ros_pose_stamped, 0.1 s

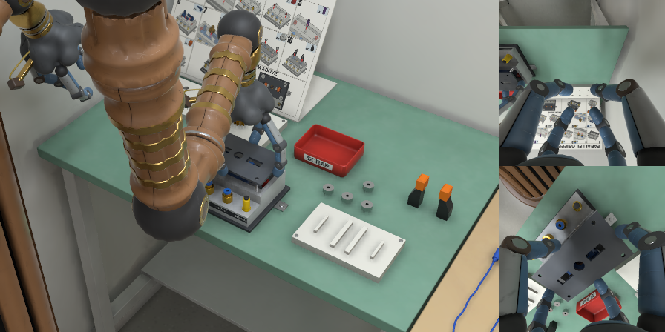R 530 10 96, 0 0 -100, 99 14 0, 91, tips 0 -63 178, 92 -4 179, 0 47 177, -91 -4 179. L 380 304 221, 46 6 -88, -72 61 -33, 50, tips 0 35 179, 35 0 179, 0 -35 179, -34 0 179. Base. Camera -348 -800 1102, 56 50 -66, 67 -74 0
right_pose: {position: {x: 0.5297, y: 0.0095, z: 0.0960}, orientation: {x: 0.654, y: 0.756, z: 0.001, w: 0.001}}
right_gripper: {position: 0.0908}
right_thumb: {thumb_x: 0.0000, thumb_y: -0.0632, thumb_z: 0.1783}
right_index: {index_x: 0.0917, index_y: -0.0044, index_z: 0.1792}
right_middle: {middle_x: 0.0001, middle_y: 0.0472, middle_z: 0.1772}
right_ring: {ring_x: -0.0912, ring_y: -0.0043, ring_z: 0.1794}
left_pose: {position: {x: 0.3803, y: 0.3040, z: 0.2208}, orientation: {x: -0.434, y: 0.869, z: -0.076, w: 0.228}}
left_gripper: {position: 0.0498}
left_thumb: {thumb_x: 0.0000, thumb_y: 0.0348, thumb_z: 0.1792}
left_index: {index_x: 0.0350, index_y: 0.0000, index_z: 0.1789}
left_middle: {middle_x: 0.0000, middle_y: -0.0346, middle_z: 0.1789}
left_ring: {ring_x: -0.0341, ring_y: 0.0000, ring_z: 0.1787}
base: {forward: 0.0000, left: 0.0000, turn_left: 0.000}

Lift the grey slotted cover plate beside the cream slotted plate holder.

right_pose: {position: {x: 0.5294, y: 0.0087, z: 0.1024}, orientation: {x: 0.654, y: 0.756, z: 0.001, w: 0.000}}
right_gripper: {position: 0.0757}
right_thumb: {thumb_x: 0.0000, thumb_y: -0.0590, thumb_z: 0.1776}
right_index: {index_x: 0.0547, index_y: 0.0012, index_z: 0.1792}
right_middle: {middle_x: 0.0001, middle_y: 0.0252, middle_z: 0.1692}
right_ring: {ring_x: -0.0546, ring_y: 0.0004, ring_z: 0.1794}
left_pose: {position: {x: 0.3802, y: 0.3041, z: 0.2208}, orientation: {x: -0.433, y: 0.869, z: -0.076, w: 0.228}}
left_gripper: {position: 0.0491}
left_thumb: {thumb_x: 0.0000, thumb_y: 0.0345, thumb_z: 0.1783}
left_index: {index_x: 0.0349, index_y: 0.0000, index_z: 0.1785}
left_middle: {middle_x: 0.0000, middle_y: -0.0344, middle_z: 0.1784}
left_ring: {ring_x: -0.0344, ring_y: 0.0000, ring_z: 0.1784}
base: {forward: -0.0001, left: 0.0000, turn_left: 0.000}
